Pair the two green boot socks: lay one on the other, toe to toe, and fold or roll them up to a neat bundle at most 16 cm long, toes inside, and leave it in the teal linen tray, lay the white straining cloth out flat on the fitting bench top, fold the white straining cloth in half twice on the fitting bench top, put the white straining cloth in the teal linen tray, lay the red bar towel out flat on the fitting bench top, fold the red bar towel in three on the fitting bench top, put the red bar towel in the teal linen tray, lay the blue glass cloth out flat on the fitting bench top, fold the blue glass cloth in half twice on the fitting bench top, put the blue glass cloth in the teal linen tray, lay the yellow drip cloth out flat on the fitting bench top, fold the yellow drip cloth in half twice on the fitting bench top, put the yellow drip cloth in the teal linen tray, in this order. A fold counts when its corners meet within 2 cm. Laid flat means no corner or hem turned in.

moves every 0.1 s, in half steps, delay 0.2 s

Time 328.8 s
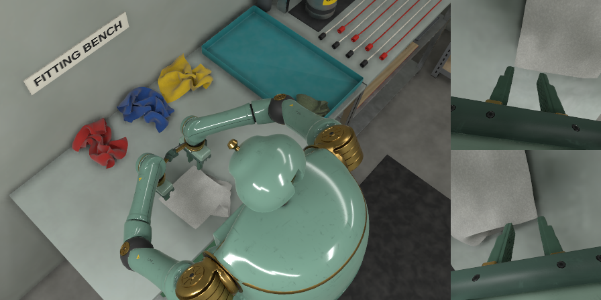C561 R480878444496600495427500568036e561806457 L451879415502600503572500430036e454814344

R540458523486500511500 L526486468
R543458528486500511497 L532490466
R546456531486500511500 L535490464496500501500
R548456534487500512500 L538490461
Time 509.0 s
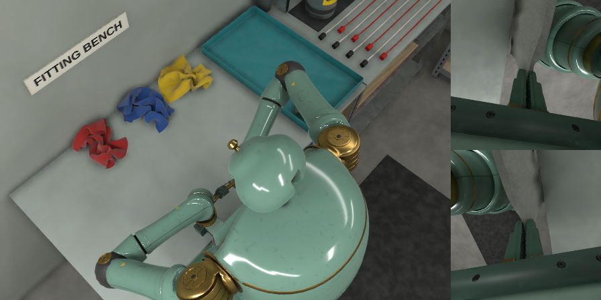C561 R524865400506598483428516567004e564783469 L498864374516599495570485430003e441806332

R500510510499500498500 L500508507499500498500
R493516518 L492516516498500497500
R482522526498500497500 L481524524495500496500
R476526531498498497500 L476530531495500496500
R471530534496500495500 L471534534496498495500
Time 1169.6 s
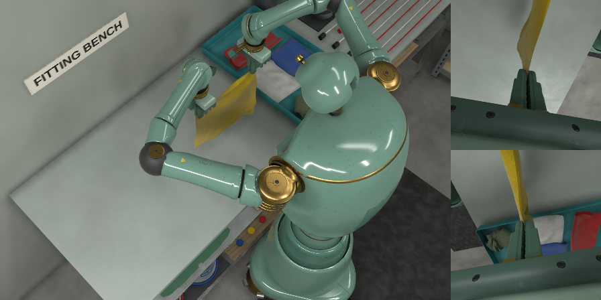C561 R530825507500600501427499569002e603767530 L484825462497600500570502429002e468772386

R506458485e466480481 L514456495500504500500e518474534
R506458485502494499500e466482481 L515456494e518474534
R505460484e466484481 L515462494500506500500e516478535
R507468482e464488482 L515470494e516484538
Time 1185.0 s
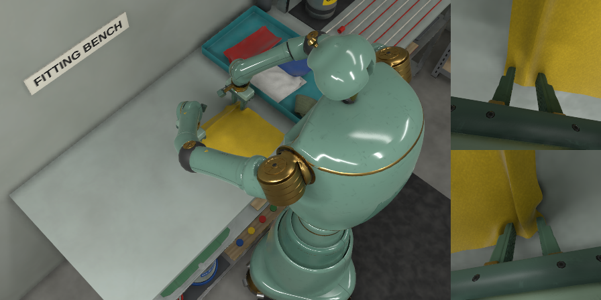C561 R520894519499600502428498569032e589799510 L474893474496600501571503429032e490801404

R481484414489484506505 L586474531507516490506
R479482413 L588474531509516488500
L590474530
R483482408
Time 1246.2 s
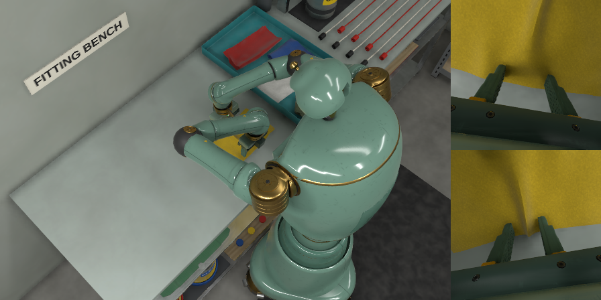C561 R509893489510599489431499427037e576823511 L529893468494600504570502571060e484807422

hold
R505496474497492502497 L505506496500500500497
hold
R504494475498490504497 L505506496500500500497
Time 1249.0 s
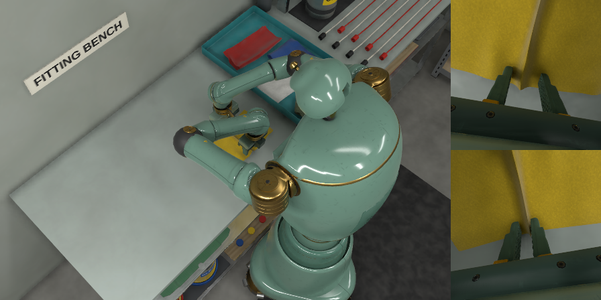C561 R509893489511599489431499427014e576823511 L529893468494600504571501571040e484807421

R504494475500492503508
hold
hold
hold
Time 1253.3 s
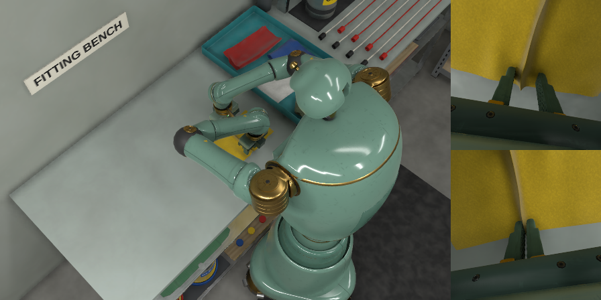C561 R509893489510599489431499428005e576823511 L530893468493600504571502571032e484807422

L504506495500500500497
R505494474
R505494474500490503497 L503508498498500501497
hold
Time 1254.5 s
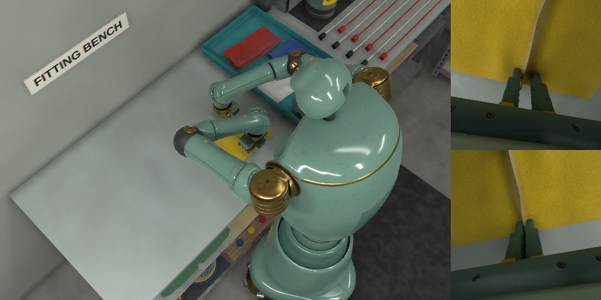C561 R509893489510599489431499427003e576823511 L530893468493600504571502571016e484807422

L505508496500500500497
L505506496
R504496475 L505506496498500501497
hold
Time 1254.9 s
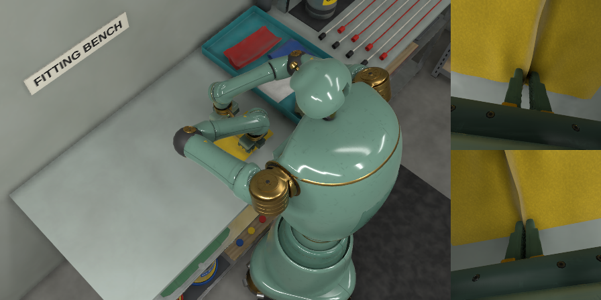C561 R509893489510599489431499427003e576823511 L530893468494600504571501571012e484807421

L505506496500500500497
R502494473
hold
hold
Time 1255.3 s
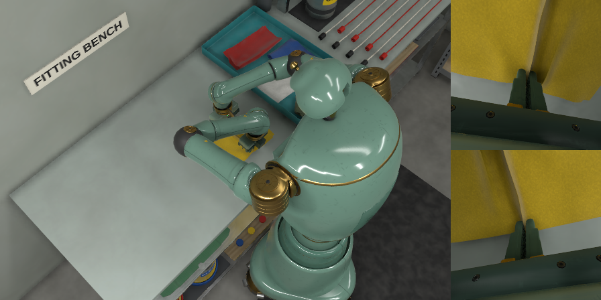C561 R509893489510599489431499427003e576823511 L530893468493600504571502571004e484807422

hold
hold
R504496475
hold
R504494475
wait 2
R504486475500492503500 L505498496
R504474475 L505486496497502500500
R502460476 L503472498497502500497
R502450476500492503500 L502460499
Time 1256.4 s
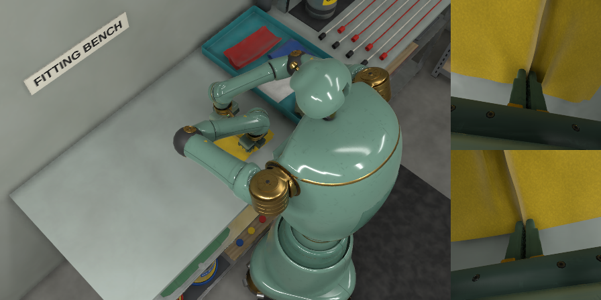C561 R509893489510599489431499427003e576823511 L530893468493600504571502571003e484807422

R500442477498494501500 L500452500500502500500
R500438483498496501500 L498446501500504500507
R499438486 L495444504500504500500
R498436487500496503500 L493444508500506500500
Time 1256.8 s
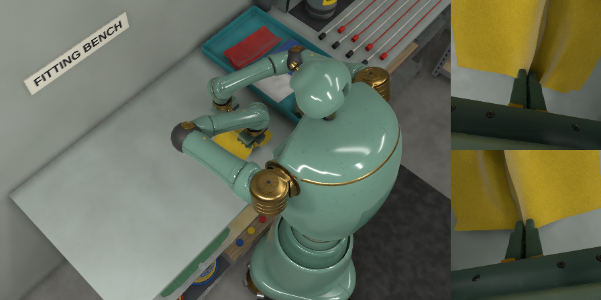C561 R509885489511599490430500428003e576819513 L529885468494600504571502570002e483801422

R496436491500502503500 L489446508498512501500
R497438492500506503500 L484446509498516501500
R498438494500510503500 L482446509500520500500
R498440494500510503500 L480448507500522500500
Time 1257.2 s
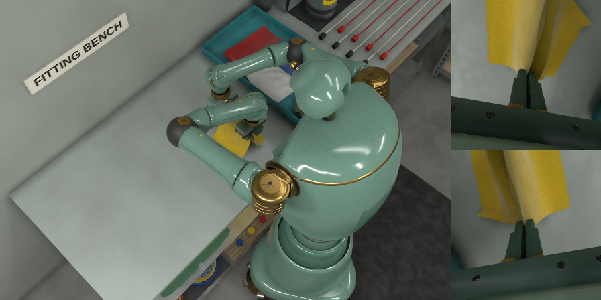C561 R507873492510599489427500432003e575811516 L526873470494600504575502566003e481792420

R502448489500512503500 L480456503500522500500
R506456485501514502500 L478462501500524500500
R513464480501518502500 L482472499500528500500
R518472477501520502500 L484480495500530500500
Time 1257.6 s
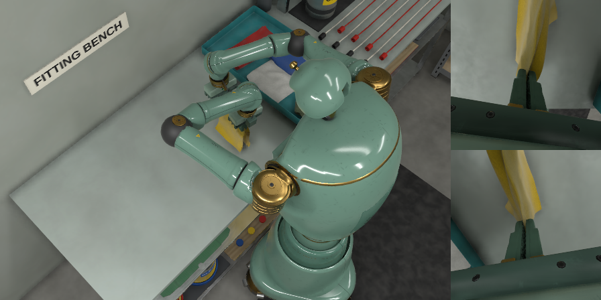C561 R506862496508599487417500444003e575804518 L521862472495600505585501553003e478785416

R522478476502522499500 L487484492502532499500
R525480476502524499500 L488484491502534499500
R527482480502526499500 L488486491502534499500
R533484480502526499500 L488488491502534499500
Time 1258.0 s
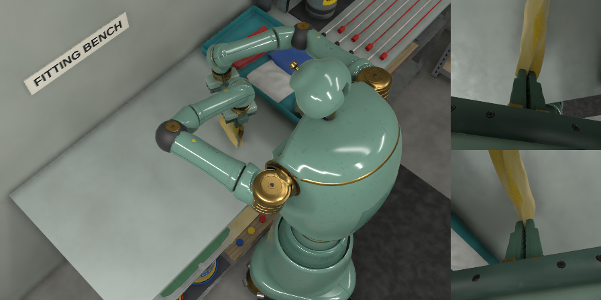C561 R507857498506599487407501464003e578799521 L516856472497600506594500533002e475784410

R533486480502526499500 L491492492502534499500
R530488480502526499500 L491494492502534499500
R530492480500526497500 L495496494502532499500
R531496482500528497500 L498498494500532497500
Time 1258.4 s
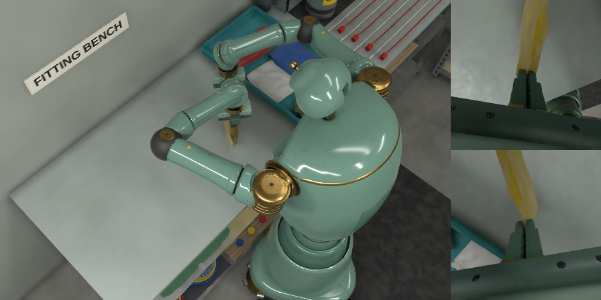C561 R512854498504599487401503490003e583796525 L513854470501600508600499507002e472786405

R532498479499528496500 L501500494499534496500
R534500475498528494500 L501500492498534494500e498546501
R533500470500528493500 L504498489498532494500
R534500469500530493500 L504498489498532494500
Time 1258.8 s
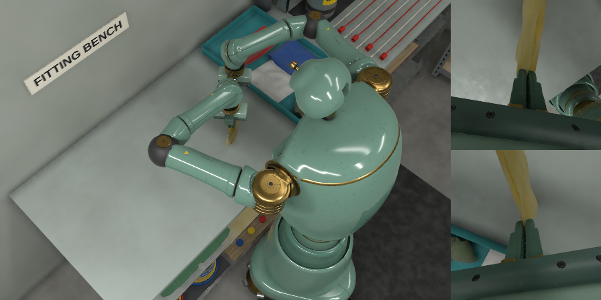C561 R517853498503599486401505515003e588793528 L511853469505600507598496482002e470789402

R538498467498530494500 L506498488498532494500
R538498467498530494500 L508500487498534494500
R539500466497530492500 L508500487498534494500
R541502464497530492500 L506500485498532494500
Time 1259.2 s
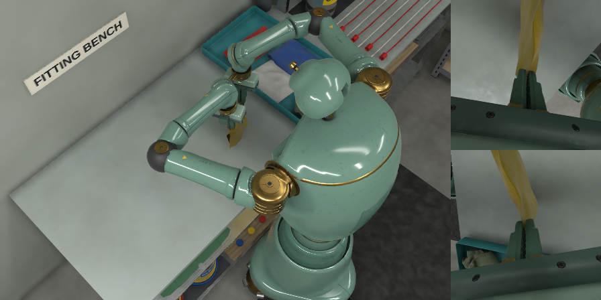C561 R523853494504599484408510539003e591791530 L512853467511599504591491459002e469793400

R541502464498530494500 L508502487498530494500
R536502465500526493500 L509502488499526496500
R527500472498520494500 L507500490500520497500
R519498478499514496500 L506500491500514497500
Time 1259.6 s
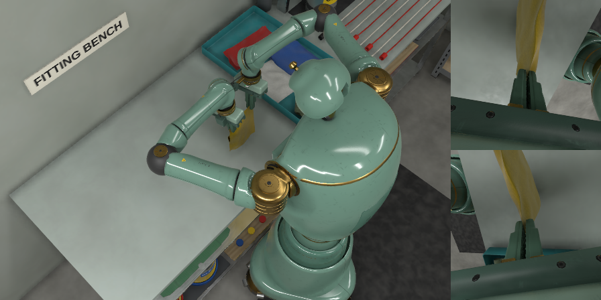C561 R530853487504598481420515559003e595789531 L512853465517599499578486438002e469795399

R510498487500508497500 L505500494499508498500
R504500492
hold
hold
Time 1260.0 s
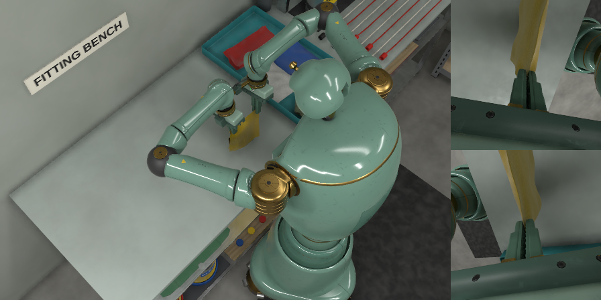C561 R535853483505598480428517567003e597788532 L513853463519598496570484430002e468796399

hold
hold
hold
hold
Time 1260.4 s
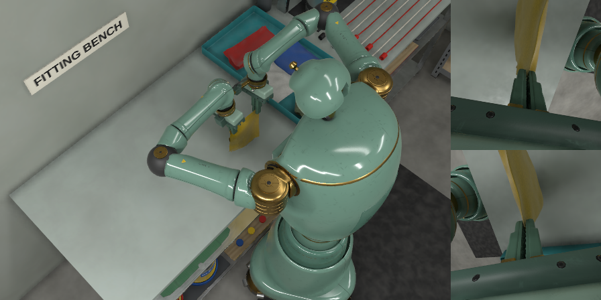C561 R535853483505598480428518567003e596788532 L513853463519598496570484430002e468796399

hold
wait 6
R507500490499500498500 L511502492499500498500
R514502482498500497500 L520502483498500497500
R522502473495500494500 L529504476494500495500
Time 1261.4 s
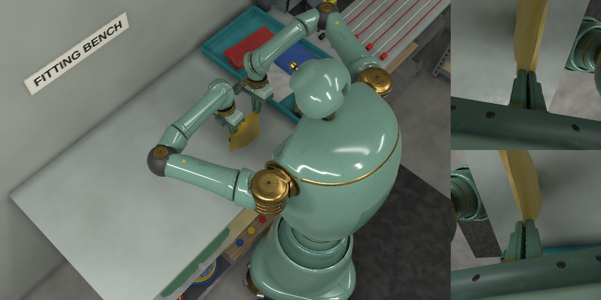C561 R535853483505598480428518567003e596788532 L513853463519598496570484430002e468796399

R530500467491500492500 L536506468491500492500
R537502462490502490500 L543508460489500488500
R542506459489502488500 L545508456489500488500
R542510456490500487500 L545510456489500488500
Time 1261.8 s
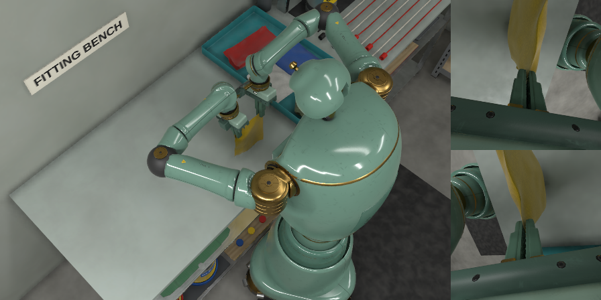C561 R539853479509597475429523566003e597788532 L518854459523597492569478431002e468797398

R541510454490500487500 L544514459489500488500
R538512457492500489500 L540516463490500490500
R534514462491500492500 L536514468491500492500
R527514470492500493500 L531512474494500495500
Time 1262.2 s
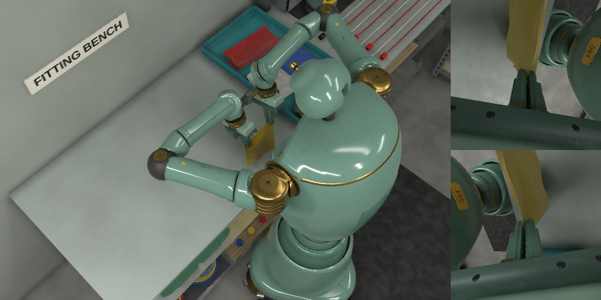C561 R548854471517593468432535564003e597790532 L527856450531594484566467433002e468800397

R519512478496500495500 L526510481495500496500
R511508484 L514506489
hold
hold
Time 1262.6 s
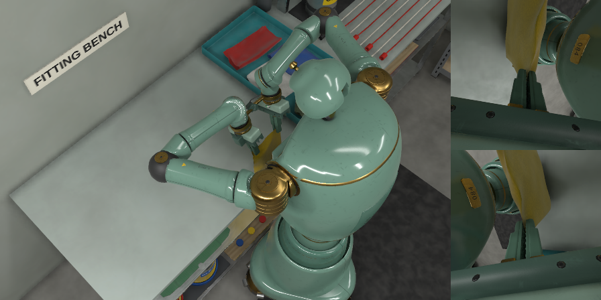C561 R553857465521590463434541562003e597794532 L533858445536591480565460435002e469803397

hold
hold
hold
R501504494
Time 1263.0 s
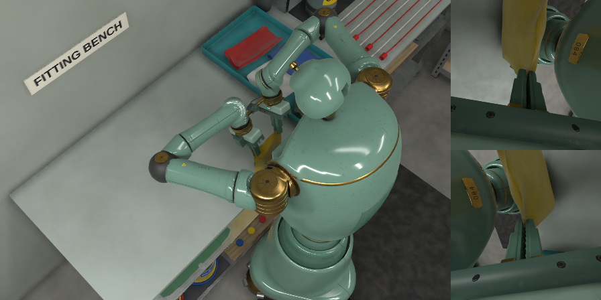C561 R554857464522590463434542562003e597794532 L533858444536591479565460435002e469803397

hold
hold
hold
L504504499
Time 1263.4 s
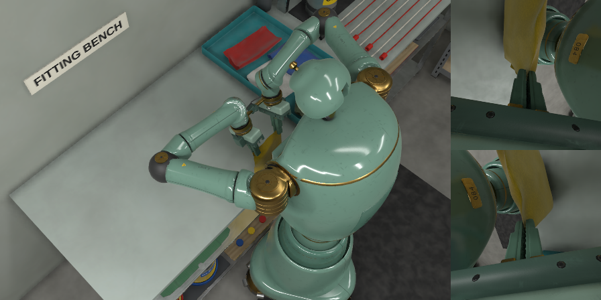C561 R554857464522590463434542562003e597794532 L533858444536591479565460435002e469803397

R500504497 L501506502
R497510502 L495508504
R492518506502500499500 L490512507
R488522511 L485518514502500499500
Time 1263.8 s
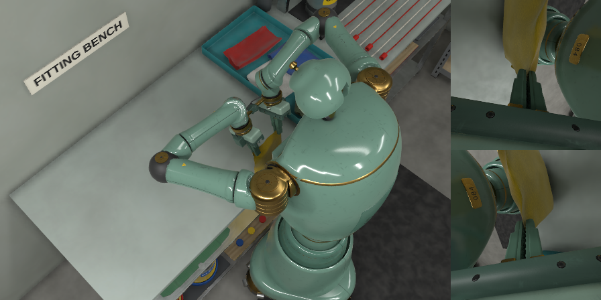C561 R553857464522590463434542562003e597794532 L533859445536591479565460435002e469803397

R482526516502500499500 L480522517
R478526521 L474524522
R475526524 L472522526
R472524526 L472522526
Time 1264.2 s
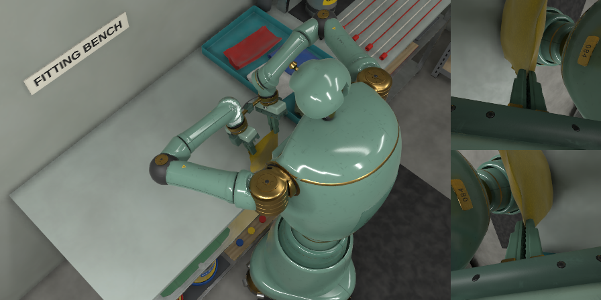C561 R550861468522590463434542562003e597797532 L530862448537591480564459435002e469805396

R470524527 L472522526
R470526527 L471522524
R472528526 L471524524
R476528525 L474524525
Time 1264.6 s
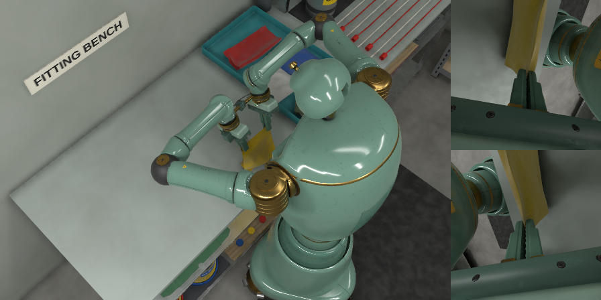C561 R544866474523590463434542562003e595800531 L523866454537591480564459435002e470807398

R478528524 L477524522500502503500
R478528521 L477526520
R477530520502498499500 L479526518501502502500
R476530518 L480526520
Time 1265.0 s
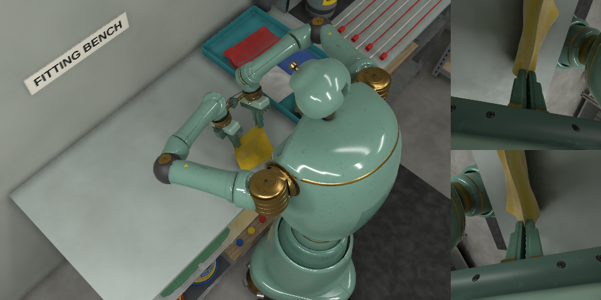C561 R538872480523590462434542562003e594803530 L517871460537591479564459435002e471810400

R478530517503498500500 L481526522501502502500
R479528516 L482526523501504502500
R480526513501496502500 L487524522503504500500
R482524509500494503500 L492524519503506500500
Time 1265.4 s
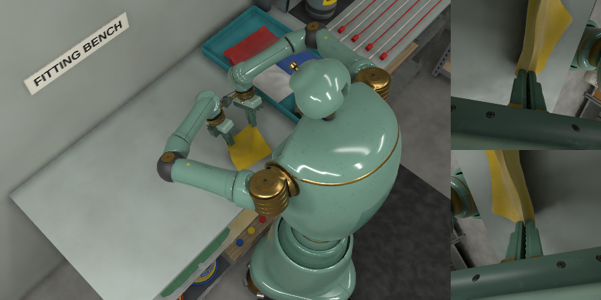C561 R532878485523590463434543562003e590807527 L511877465537591479564459434002e473813403

R482524506 L494524519
R482526503500492503500 L497522522506508501500
R485524496 L501518522506510501500
R487520490500490503500 L508514517504512499500
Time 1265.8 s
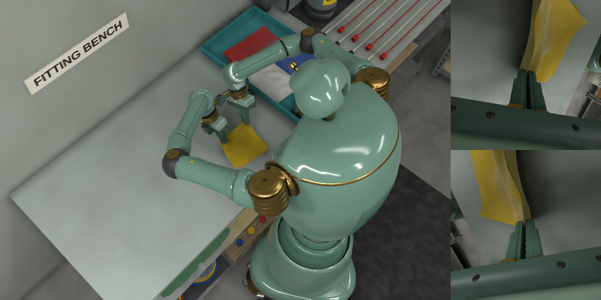C561 R526884491523590463434542562003e587810525 L505883472536591479564459434002e476816407

R492514483 L515508514506512498500
R496508478500488503500 L523504508
R502500469 L531498502506514498500
R508494461497486502500
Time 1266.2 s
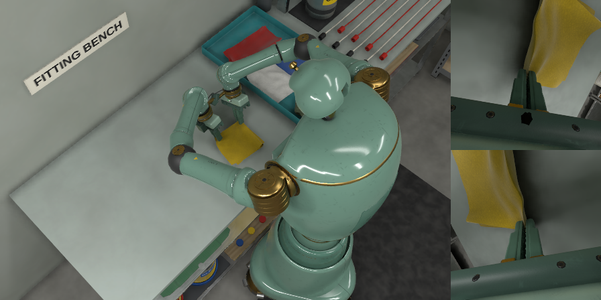C561 R521890496522590464434542562003e583814521 L500888477536591480564460434002e480818412

L542488493
hold
hold
hold
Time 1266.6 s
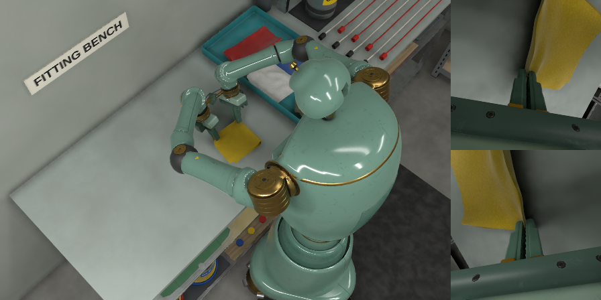C561 R520891498522591464434541563003e581815520 L498890478536591481564461434002e481819413

hold
R513490458
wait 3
R512488459499486506514 L541486494507516500514
R507486462502486509519 L538486497511514504520
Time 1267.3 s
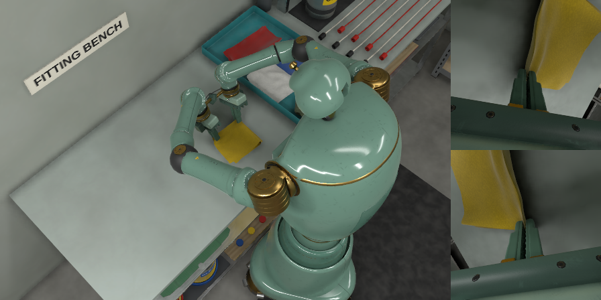C561 R519891498522591464434541563003e581815520 L498890478536591481564461434002e481819413

R502486469506488511500 L534486499513514508500
R500486473508488514512 L528488501516512511512
R498486477510490517500e476500481 L525488504517510512500
R494484479510490517503 L522488506517510512503
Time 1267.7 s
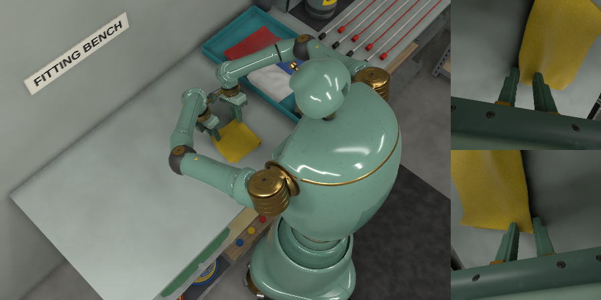C561 R518891499518593467432536564022e582814521 L497890479532593484566466433022e480819411

R496484481511490514500 L519488508516512511500
R498488481510490513500 L519488508514510509500
R496490481508492511500 L517486510513508508500
R497492480507492510503 L518486507512508506503
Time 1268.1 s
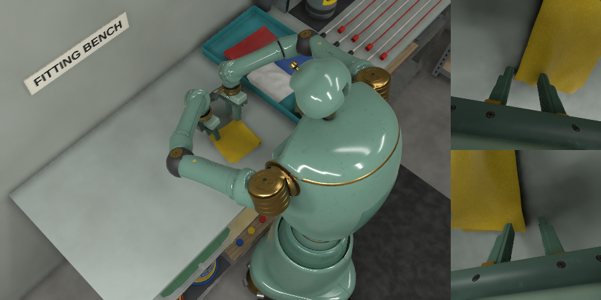C561 R515889502508597477429522567037e585810523 L495890481522597493569479431037e479818409

R499494478503492508500 L521486504509510506500
R503494478502492506500 L522488503508510504500
R505494474
L528490497
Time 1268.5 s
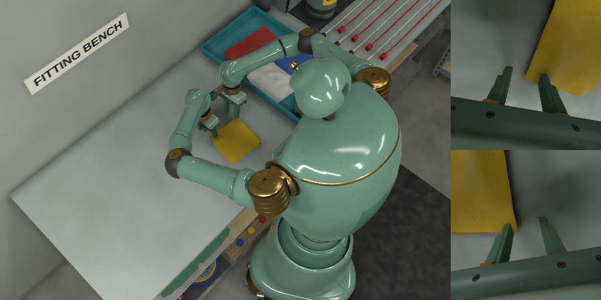C561 R513888504501598483428513568040e586809524 L492889484516599499570488430040e478817408

hold
hold
R511484472501490502500 L530478493503510500500
R512472473503490500505 L527466492502508503505
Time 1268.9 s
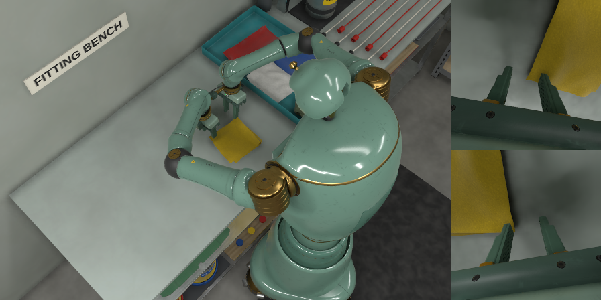C561 R512888505500599484428512569040e586809524 L491889484515599500570490430040e478817408

R514462475504492502500 L526454491504508505500
R516456475504492502500 L529450488504508505500
R527452472503492500500 L530450480502508503500
R537450470503494500500 L533450470501508504500
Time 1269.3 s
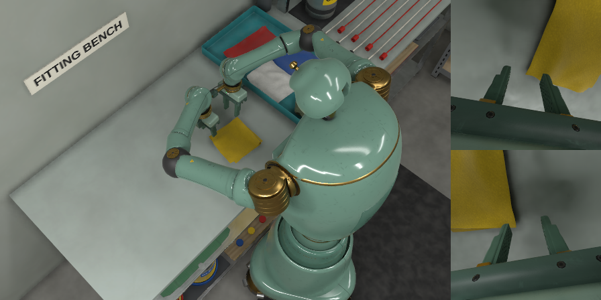C561 R513884505500599486428509569045e587806526 L491884484512599501571492430045e476814407

R546454465504494499500 L536454458500506503500
R553458460503496498504 L539460448500504503504
R556470458 L541468444
R556480461500498497500 L541476444498504501500
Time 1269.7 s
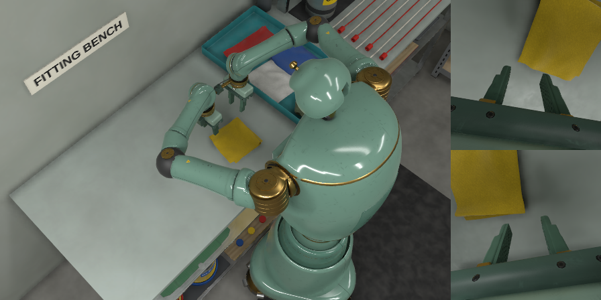C561 R519874504499599490428506569045e592799529 L493874479509600501571494430045e472808403

R548490467503498498500 L537486452
R537494472 L530492463498502501500
R523498480 L518498477
hold
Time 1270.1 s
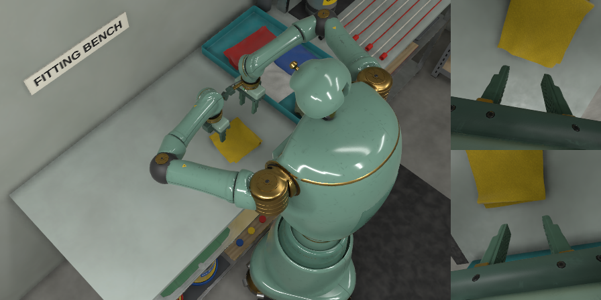C561 R529869498499600491428506569049e597795532 L499869468507600501571495430049e469804397

R504502495
L503500498
hold
hold
